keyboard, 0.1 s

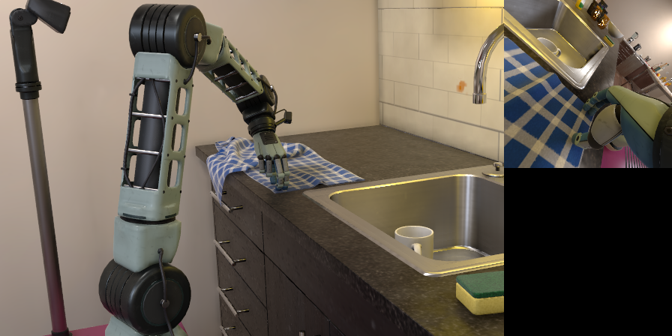R 36 404 1540, 0 100 1, 29 0 -96, 40, tips 13 13 105, 20 66 105, 5 65 105, -8 34 56, -18 33 50. Camera 1328, -1 23 97, 100 6 0

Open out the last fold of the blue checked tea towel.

> x8 thumb 0 3 0 index 0 -2 0 middle 0 -2 0
